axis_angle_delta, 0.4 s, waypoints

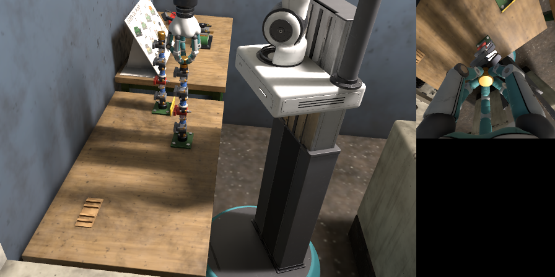R 317 -197 360, 0 0 -100, -91 41 0, 25, tips 0 -21 147, 20 -5 147, 12 17 147, -12 16 146, -19 -6 146. Base. Camera 618 1004 937, -26 -76 -60, -96 28 6

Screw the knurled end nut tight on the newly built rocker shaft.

position: 0.0 0.0 0.0; rotation: 0.00 0.00 1.00 27.6; gripper: 2.8; thumb: 0.0 -0.2 0.0; index: 0.2 -0.1 0.0; middle: 0.1 0.1 -0.1; ring: 0.0 0.1 0.0; little: -0.2 0.0 0.0
base: 0.0 0.0 0.0
